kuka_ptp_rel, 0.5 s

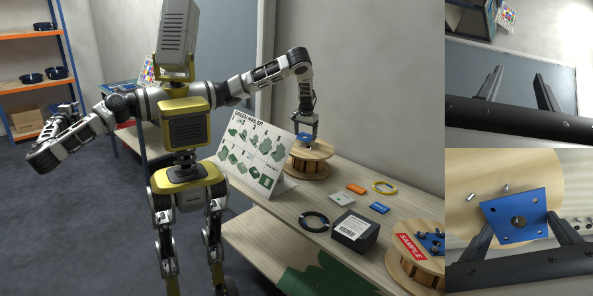R joints 46 137 -99 108 110 -38 28, 61 -621 967, 7 -13 -99, 91 41 1, 88. L joints -52 57 47 120 -26 20 4, 419 394 1129, 91 -41 0, 0 0 100, 50. Torso joints 479. Base. Camera -1119 223 1620, 84 -29 -46, -34 -94 -2

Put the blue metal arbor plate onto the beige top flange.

R: PTP_REL {A1 2.16, A2 2.20, A3 -3.35, A4 -0.07, A5 0.59, A6 0.45, A7 -4.27}
R: GRIP(77.6)
